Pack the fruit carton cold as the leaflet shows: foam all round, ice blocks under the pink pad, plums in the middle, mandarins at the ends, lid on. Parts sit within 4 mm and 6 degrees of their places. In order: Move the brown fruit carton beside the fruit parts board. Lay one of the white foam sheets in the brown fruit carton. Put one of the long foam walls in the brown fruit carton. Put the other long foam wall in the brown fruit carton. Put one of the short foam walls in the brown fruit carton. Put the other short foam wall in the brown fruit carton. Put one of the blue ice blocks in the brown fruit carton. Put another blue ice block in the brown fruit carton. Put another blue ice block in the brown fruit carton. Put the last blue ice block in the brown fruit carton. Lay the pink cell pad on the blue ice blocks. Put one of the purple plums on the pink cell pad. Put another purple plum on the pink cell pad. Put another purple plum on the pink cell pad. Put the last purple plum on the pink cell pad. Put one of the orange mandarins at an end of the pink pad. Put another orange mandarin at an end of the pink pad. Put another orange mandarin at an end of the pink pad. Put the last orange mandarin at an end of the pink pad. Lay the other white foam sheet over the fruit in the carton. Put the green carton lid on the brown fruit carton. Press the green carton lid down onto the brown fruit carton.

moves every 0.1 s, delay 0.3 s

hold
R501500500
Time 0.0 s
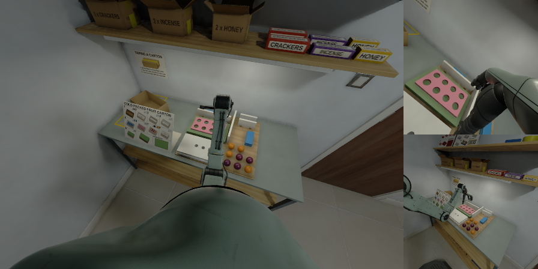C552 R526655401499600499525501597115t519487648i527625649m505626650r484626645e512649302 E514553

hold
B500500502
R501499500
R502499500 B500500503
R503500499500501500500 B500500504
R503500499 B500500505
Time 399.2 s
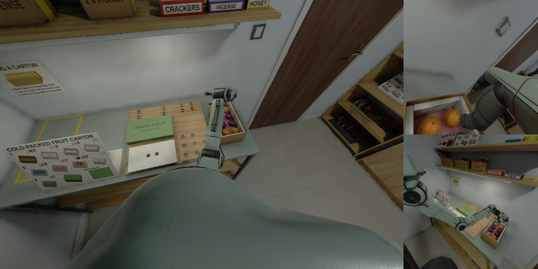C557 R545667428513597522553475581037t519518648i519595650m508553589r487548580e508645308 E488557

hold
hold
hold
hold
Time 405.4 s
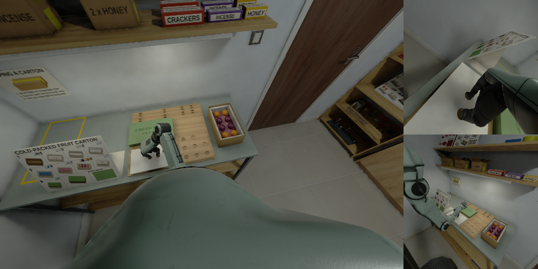C557 R419706343501600500403501477018t519530649i520583650m508553590r487548580e483660276 E488557

R501506499
hold
hold
hold
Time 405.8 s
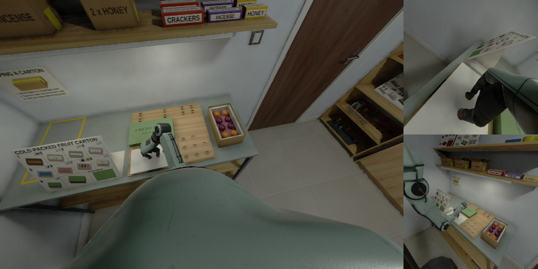C557 R419706343501600500403501477018t519530649i520583650m508553590r487548580e483660276 E488557

R500502500
R500505500
R500506500
R500505500
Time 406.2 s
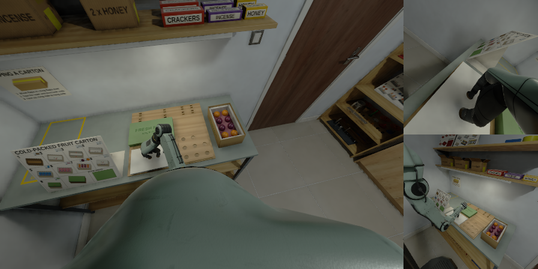C557 R419707343501600500403501477018t519530649i520583650m508553590r487548580e483660276 E488557

hold
hold
hold
R500501500
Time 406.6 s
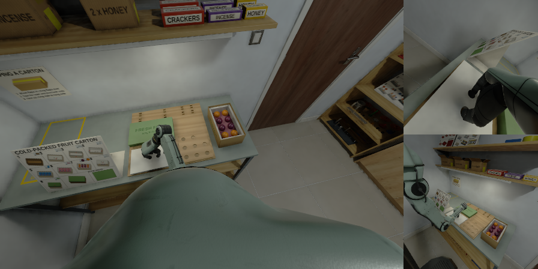C557 R419710343501600500403501477018t519530649i520583650m508553590r487548580e483660276 E488557

hold
R501501500
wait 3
Rt500503500i500496500
Rt500505500i500495500
Ri501494500
Rt500504500i501493500
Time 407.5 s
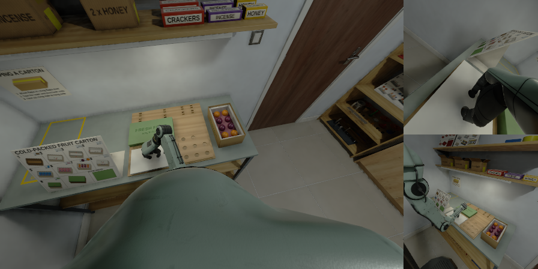C557 R419710343501600500403501477018t519530649i520583650m508553590r487548580e483660276 E488557

Rt500504500i501493500
R500502500t500501500i500495499
Rt500507498i501490497m500500497r500500498
Rt501513496i502485495m500499496r500500496
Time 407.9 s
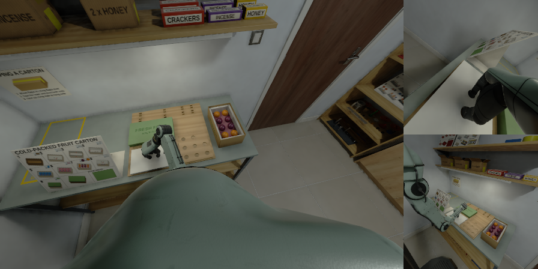C557 R419709343501600500403501477012t520534649i520579651m508553590r487548580e483660276 E488557

Rt501515495i502485495
Rt502516496i503484496m500500496r500500496
Rm500500496r500500497
Rm500500496r500500497
Rt501515496i502484495m500500496r500501497
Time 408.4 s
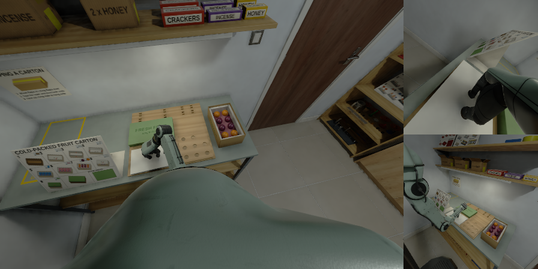C557 R419710343501600500403501477010t519535648i521577650m508552587r487548577e483660276 E488557

R501499500
R501495500m500500496r500501497
R500489500
R500485499m500500497r500501497
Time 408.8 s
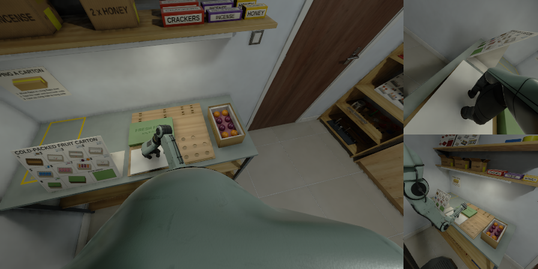C557 R419710343501600500403501478010t520535648i521577651m508552582r487549573e483660276 E488557

R500484499
R500487499t502515496m500501498r500501498
R500491500
hold
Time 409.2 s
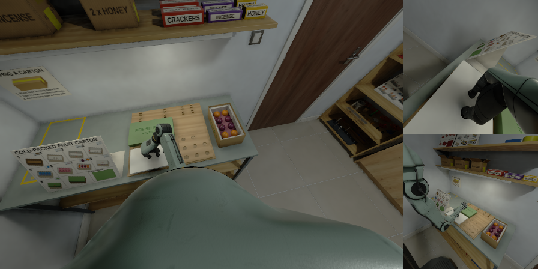C557 R419705342501600500403501478010t519535648i521577650m509552578r487550570e483660276 E488557

hold
hold
R502496501
R504490502500501500500
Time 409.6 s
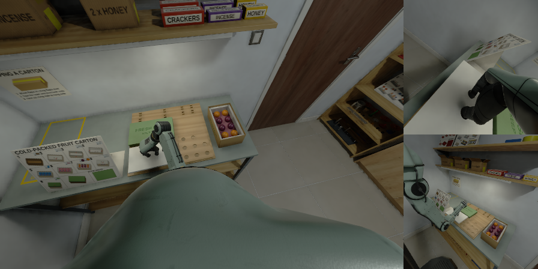C557 R419701342501600500403501477010t520535648i521577650m509553576r487551568e483660276 E488557

R506483503500503500500
R508478505500504500500
R511473506499504499500
R514469507499505499500
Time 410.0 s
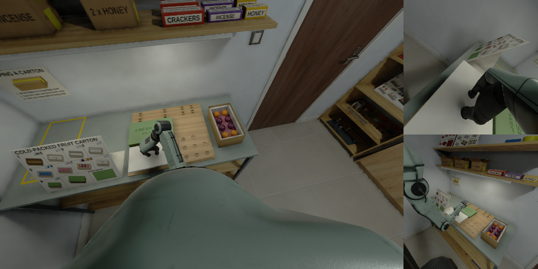C557 R420699343501600500402501478010t520535648i521577650m509553576r487551568e483660277 E488557

R518469509500506500500
R523471512500508500500
R529478514499510499500
R534486516499512499500
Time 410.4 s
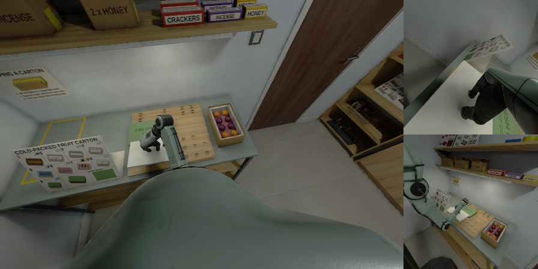C557 R425688345502600499401501485010t520535648i521577650m509553576r487551568e484659279 E488557

R537494517500513499500
R538498518500514499500
R538499519500514499500
R538498520500514499500
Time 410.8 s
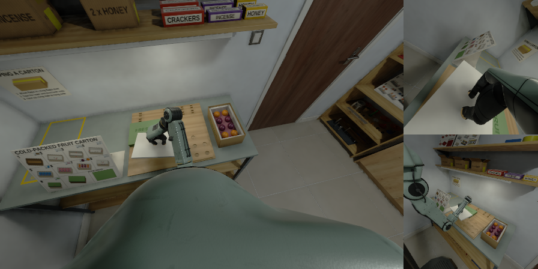C557 R437678351501600499400501500010t520535648i521577650m509553576r487551568e487659281 E488557

R538499521500514499500
R539500520500514499500
R539500519500514499500
R538499518501514499500
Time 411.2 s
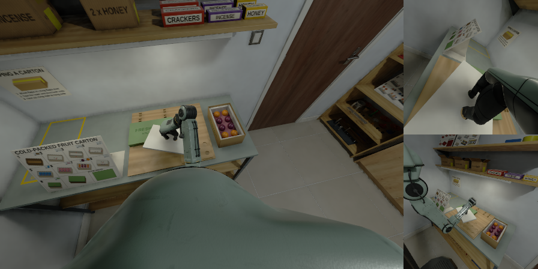C557 R454677360502600498402502521010t520535648i521577650m509553576r487551568e493659282 E488557

R538499518501514499500
R538500519500514499500
R538499520500514499500
R538498519500514499500
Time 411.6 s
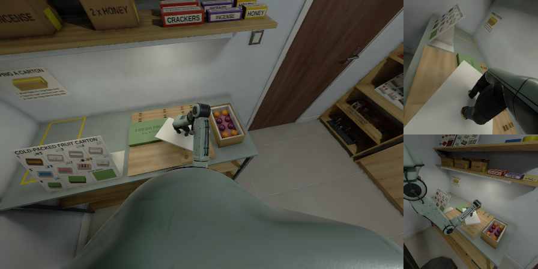C557 R472677368501600498409502542010t520535648i521577650m509553576r487551568e498658283 E488557

R538498519500514499500
R537498520501514499500
R538499520501514499500
R538500520500514499500
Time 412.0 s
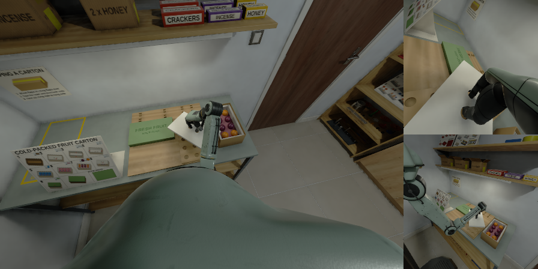C557 R489676377501600497420503560010t520535648i521577650m509553576r487551568e503657286 E488557

R538499520500514499500
R538499519500514499500
R538498518501514499500
R537498518501514499500
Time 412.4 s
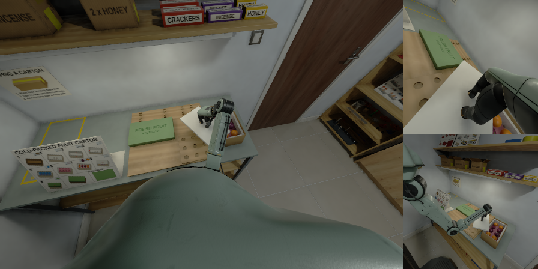C557 R506676386501600497435503576010t520535648i521577650m509553576r487551568e509654291 E488557

R537498518501514499500
R537499518501514499500
R536499518500513499500
R533501516500512499500
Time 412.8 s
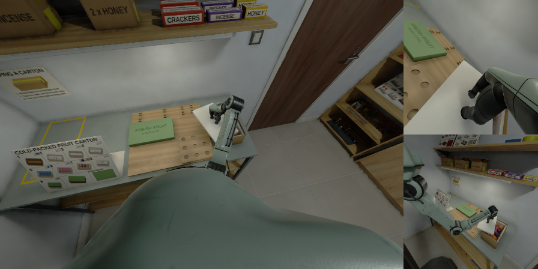C557 R523675394501600496453504588010t520535648i521577650m509553576r487551568e514651295 E488557

R525508512501509499500
R515515509501506499500
R506516505
R501512502
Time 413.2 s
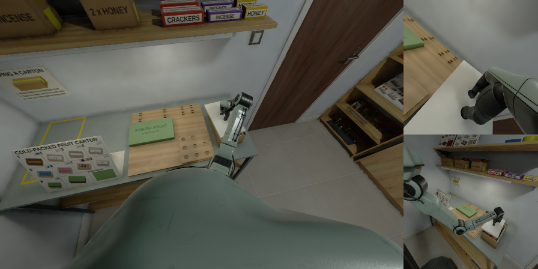C557 R539675401500600495472504596010t520535648i521577650m509553576r487551568e520646300 E488557

R499506500
hold
hold
R499502500
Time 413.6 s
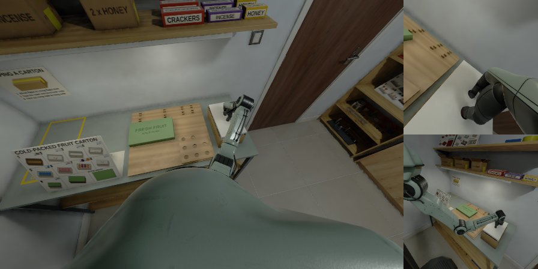C557 R544681404500600496477504597010t520535648i521577650m509553576r487551568e521646300 E488557

R500504500500501500500
R500505500
R500504500
hold
